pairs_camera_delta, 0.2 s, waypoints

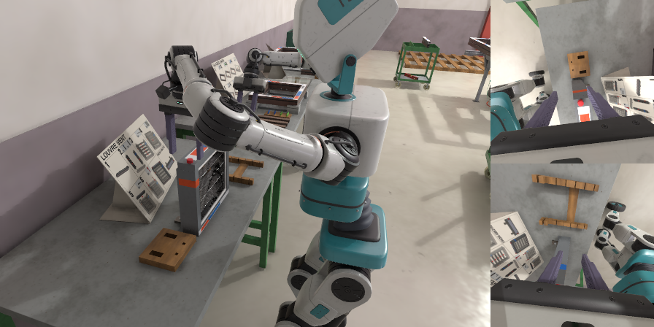R -6 -191 1395, -17 99 1, 95 17 -26, 48. L -168 -34 949, -5 87 48, -95 -19 25, 74. Base. Camera 772, 2 -88 -47

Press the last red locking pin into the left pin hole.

R: position x=+0 y=+0 z=+0 rotation rx=+0.1 ry=+0.0 rz=+0.0 grip=+29 | L: position x=+0 y=+13 z=-37 rotation rx=-0.4 ry=+0.2 rz=-0.3 grip=+28 | base forward=+0 left=+0 turn_left=+0.0
